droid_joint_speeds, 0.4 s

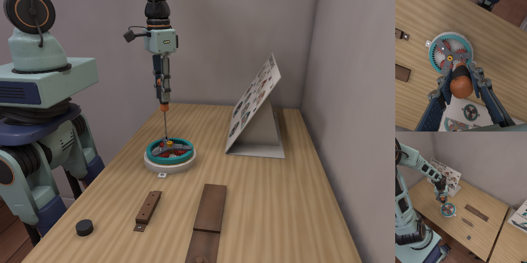R joints -46 17 -32 136 18 30 -41, 341 94 214, 0 0 -100, -65 76 0, 31. Torso joints 450. Base. Camera 600 -701 466, -17 89 -42, 98 19 -1

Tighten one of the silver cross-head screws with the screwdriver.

[-0.40, 0.10, -0.44, 0.01, 0.35, 0.05, 1.50, 0.85, 0.001, 0.000, 0.000, 0.000]
